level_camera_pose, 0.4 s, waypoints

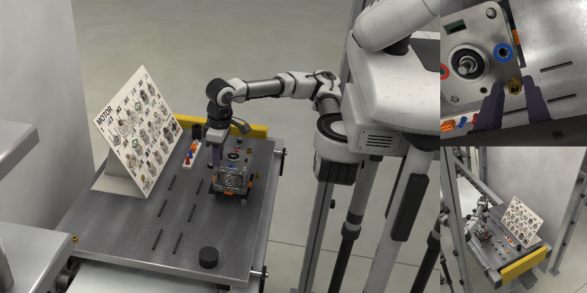R 21 808 1144, 0 100 0, -26 0 -96, 25. Base. Camera 965, 2 56 83, 100 -3 0
R505702536500600500474500404025 B500500500

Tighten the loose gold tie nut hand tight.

R505702536500600500473500404003
